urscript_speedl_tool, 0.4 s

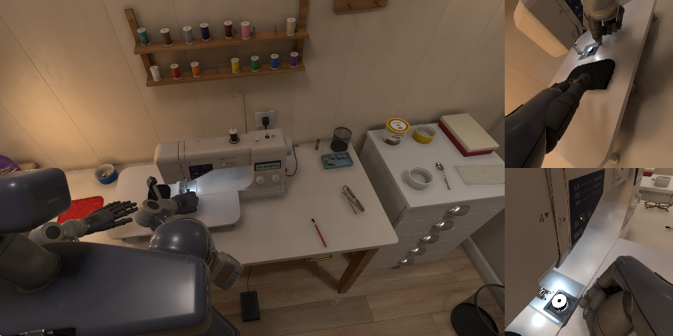R -289 917 615, -18 82 55, 95 0 31, 0, tips 21 44 80, 17 46 124, 6 44 74, -10 40 66, -22 38 60. L -527 907 476, 5 99 15, -61 15 -78, 29, tips 56 -104 74, 27 -144 97, 4 -153 101, -18 -145 98, -40 -123 85. Base. Camera 1749, -3 77 64, 100 4 0

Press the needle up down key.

speedl(in_tool([0.010, 0.002, 0.004, 0.00, 0.00, 0.00]), a=5) # right
rq_move(255) # right
set_thumb([0.000, 0.000, 0.000]) # right
set_index([-0.001, 0.004, 0.000]) # right
set_middle([0.000, 0.000, 0.000]) # right
set_ring([0.000, 0.000, 0.000]) # right
set_little([0.000, 0.000, 0.000]) # right
speedl(in_tool([0.000, 0.000, 0.000, 0.00, 0.00, 0.00]), a=5) # left
rq_move(177) # left
set_thumb([0.000, 0.000, 0.000]) # left
set_index([0.000, 0.000, 0.000]) # left
set_middle([0.000, 0.000, 0.000]) # left
set_ring([0.000, 0.000, 0.000]) # left
set_little([0.000, 0.000, 0.000]) # left
set_base([0.000, 0.000, 0.000])
